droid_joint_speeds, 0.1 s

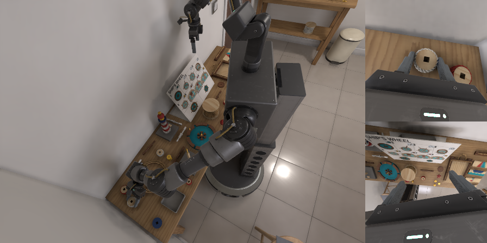R joints 157 52 -125 137 -78 41 167, 339 -348 451, 0 0 -100, 0 -100 0, 110. L joints 63 36 -98 58 -55 -53 -5, 614 531 19, 30 67 -68, 91 -42 0, 56. Torso joints 824. Base. Camera 135 594 1118, 22 -50 -84, -97 -20 -14

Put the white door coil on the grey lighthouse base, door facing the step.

[0.01, 0.01, 0.00, 0.01, 0.00, 0.01, 0.01, 0.00, 0.08, 0.19, 0.02, 0.43, -0.13, -0.12, 0.09, 0.58, 0.000, 0.000, 0.000, 0.00]
